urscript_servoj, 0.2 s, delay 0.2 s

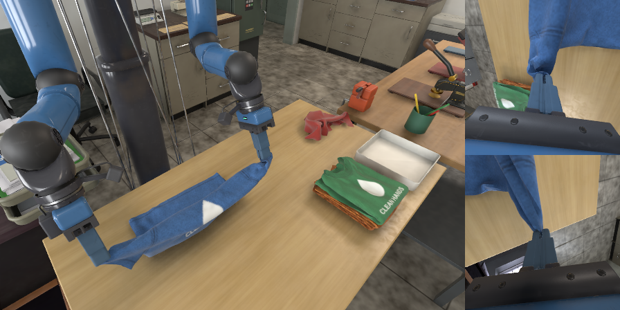R joints 15 3 103 8 -82 71, 532 -305 187, 42 3 -91, 90 7 42, 2. L joints -16 -2 108 -9 -82 100, 499 129 185, 42 4 -91, -90 10 -42, 3. Torso joints 836. Base. Camera 872 -259 650, -59 45 -66, 60 80 0
servoj([0.2641, 0.0491, 1.7946, 0.1428, -1.4331, 1.2380]) # right
rq_move(248) # right
servoj([-0.2833, -0.0413, 1.8897, -0.1544, -1.4369, 1.7467]) # left
rq_move(248) # left
set_torso([0.836])
set_base([0.000, 0.000, 0.0000])

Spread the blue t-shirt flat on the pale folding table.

servoj([0.2617, 0.0577, 1.7586, 0.1415, -1.4072, 1.2362]) # right
rq_move(245) # right
servoj([-0.2800, -0.0345, 1.8571, -0.1536, -1.4133, 1.7478]) # left
rq_move(255) # left
